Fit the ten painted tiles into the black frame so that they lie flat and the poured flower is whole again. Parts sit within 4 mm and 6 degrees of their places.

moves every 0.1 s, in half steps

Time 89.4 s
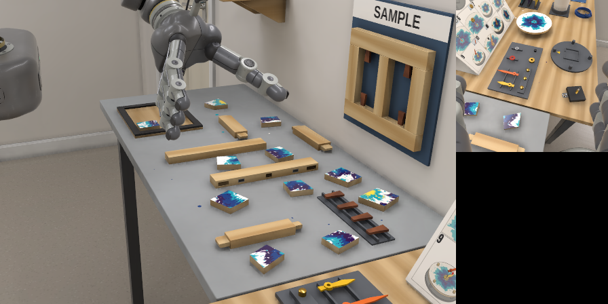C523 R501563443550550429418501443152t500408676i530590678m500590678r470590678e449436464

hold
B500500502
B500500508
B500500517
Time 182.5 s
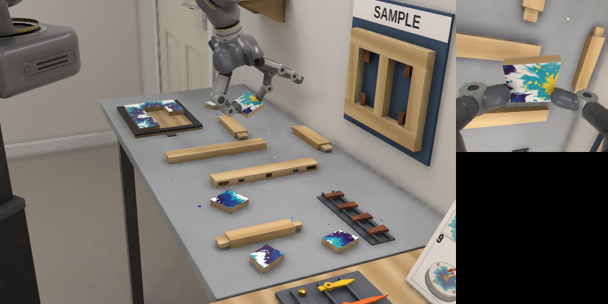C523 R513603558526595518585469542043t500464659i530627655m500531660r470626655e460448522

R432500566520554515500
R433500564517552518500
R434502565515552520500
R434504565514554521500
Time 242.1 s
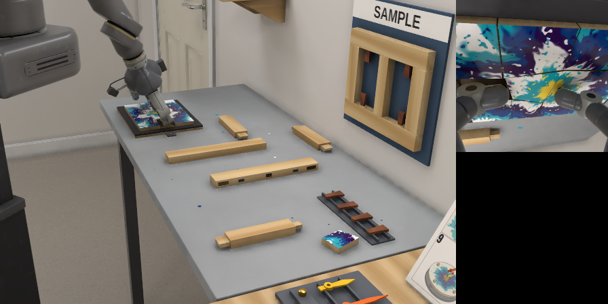C523 R455628610527591531456483588049t500463658i530625656m500535661r470624657e394477573

R505470491
R513456479
R525448462499500502500
R540448442496500505500
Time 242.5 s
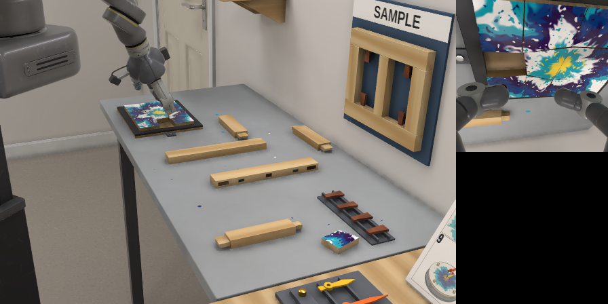C523 R459618603526591531456483588049t500463658i530625656m500535661r470624657e397468568

R555450423493498508500
R563458411492496510500
R565464404491496508500
R564470401492496506500e581458447
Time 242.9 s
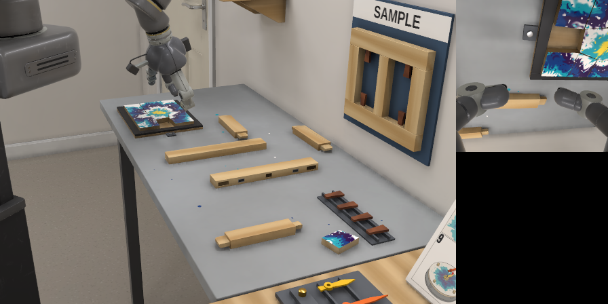C523 R471610586521594527455485588049t500463658i530625656m500535661r470624657e418454556

R565476399491498503500
R567482400490498499500
R567484400491498497500
R565488399491498495500
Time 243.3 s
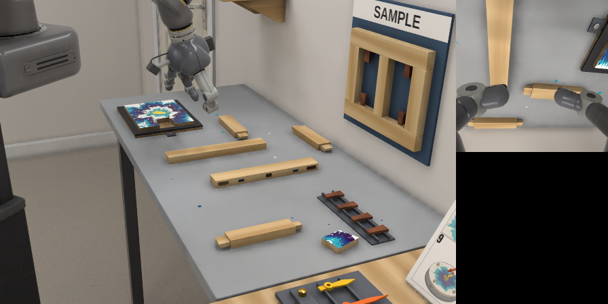C523 R488604561521596521452491587049t500463658i530625656m500535661r470624657e430449548

R565490399492498493500e528504492
R565492399490498492500
R564494401490498491500
R565496399490498492500
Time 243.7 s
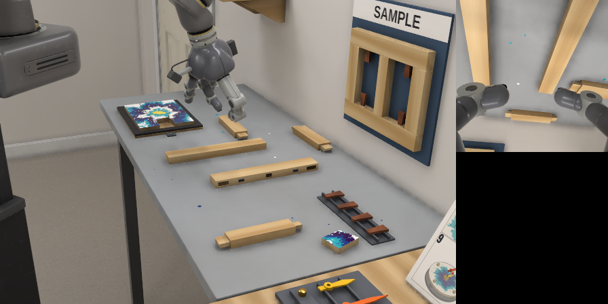C523 R502603538526595515450500586049t500463658i530625656m500535661r470624657e438451546

R565496399489498494500
R567498400489496496500e548524495
R567502400488496498500
R566504402489498501500
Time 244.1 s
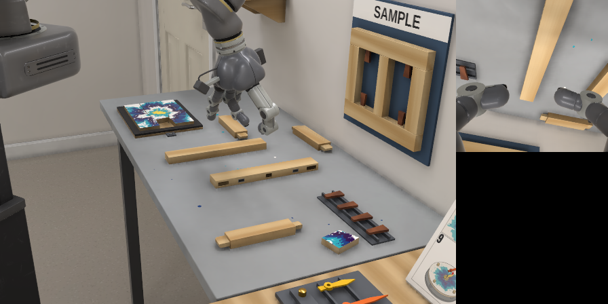C523 R518603516528596508447508584049t500463658i530625656m500535661r470624657e449456543

R567504400490498505500
R565506399488498511500e566544484
R566508402487498515500e567556488
R565510406487496519500e571564483
